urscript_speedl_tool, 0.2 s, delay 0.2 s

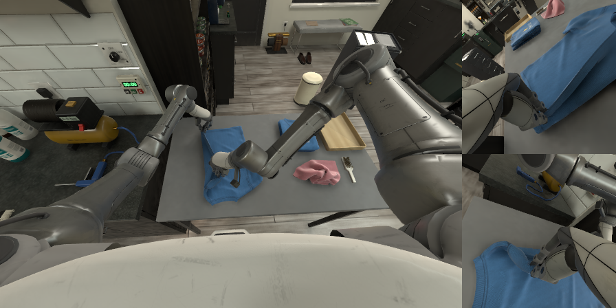R -44 600 283, 0 100 0, -87 0 49, 0, tips 17 41 135, 25 55 136, 6 55 136, -12 51 132. L -146 635 563, -12 99 -2, -98 -12 -13, 0, tips 17 -40 135, 25 -53 135, 6 -53 136, -11 -51 132. Base. Camera 676, 0 84 54, 100 0 0

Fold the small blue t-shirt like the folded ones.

speedl(in_tool([-0.023, -0.025, 0.037, 0.03, -0.01, 0.24]), a=5) # right
rq_move(255) # right
set_thumb([0.000, 0.000, 0.000]) # right
set_index([0.000, 0.000, 0.000]) # right
set_middle([0.000, 0.000, 0.000]) # right
set_ring([0.000, 0.000, 0.000]) # right
speedl(in_tool([0.002, -0.007, 0.006, -0.04, 0.01, 0.01]), a=5) # left
rq_move(255) # left
set_thumb([0.000, 0.000, 0.000]) # left
set_index([0.000, 0.000, 0.000]) # left
set_middle([0.000, 0.000, 0.000]) # left
set_ring([0.000, 0.000, 0.000]) # left
set_base([0.000, 0.000, 0.00])
